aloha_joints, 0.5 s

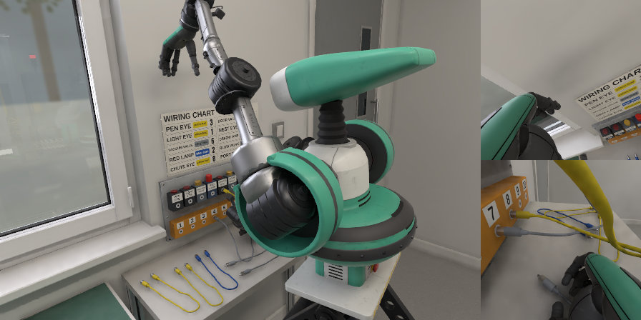R joints 85 29 -126 86 -121 91 20, 482 -282 11, 47 -25 -85, -47 -88 0, 15, tips 17 26 106, 17 68 108, 6 43 74, -10 40 66, -22 39 60. L joints 142 -16 -84 11 -91 100 -153, 515 -20 690, 3 0 -100, -100 0 -3, 96, tips 15 12 123, 21 -106 124, 4 -106 125, -13 -107 122, -28 -104 102. Torso joints 319. Base. Camera -227 649 666, 60 -75 -27, -79 -61 -5
[2.478, -0.272, -1.475, 0.186, -1.585, 1.743, -2.677, 1.00, 0.015, 0.012, 0.123, 0.021, -0.106, 0.124, 0.004, -0.106, 0.125, -0.013, -0.107, 0.122, -0.028, -0.104, 0.102, 1.476, 0.502, -2.200, 1.503, -2.119, 1.593, 0.356, 0.16, 0.017, 0.026, 0.106, 0.017, 0.068, 0.108, 0.006, 0.043, 0.074, -0.010, 0.040, 0.066, -0.022, 0.039, 0.060, 0.319, 0.000, 0.000, 0.000]

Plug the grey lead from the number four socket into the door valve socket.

[2.478, -0.271, -1.475, 0.186, -1.585, 1.743, -2.678, 1.00, 0.015, 0.012, 0.123, 0.021, -0.106, 0.124, 0.004, -0.106, 0.125, -0.013, -0.107, 0.122, -0.028, -0.104, 0.102, 1.439, 0.475, -2.175, 1.423, -2.078, 1.615, 0.396, 0.16, 0.017, 0.025, 0.106, 0.017, 0.068, 0.108, 0.006, 0.043, 0.074, -0.010, 0.040, 0.066, -0.021, 0.039, 0.060, 0.319, 0.000, 0.000, 0.000]
